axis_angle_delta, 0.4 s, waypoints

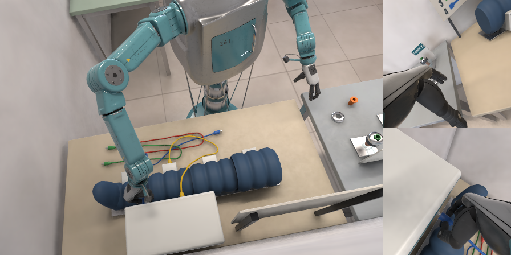R 460 -584 997, 30 25 -92, -29 -89 -34, 4, tips 19 33 106, 18 60 108, 6 45 63. L 340 271 932, 0 0 -100, -100 0 0, 96, tips 15 12 123, 21 -106 124, 4 -106 125. Base. Camera 713 -454 1928, -42 15 -90, 48 88 -7

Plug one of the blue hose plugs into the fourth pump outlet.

right position: 0.4 -0.1 0.0; rotation: -0.44 -0.65 0.62 0.1; gripper: 0.0; thumb: 0.0 0.8 -0.4; index: 0.2 -1.0 -0.5; middle: 0.0 0.0 0.0
left position: 0.0 0.0 0.0
base: 0.0 0.0 0.0
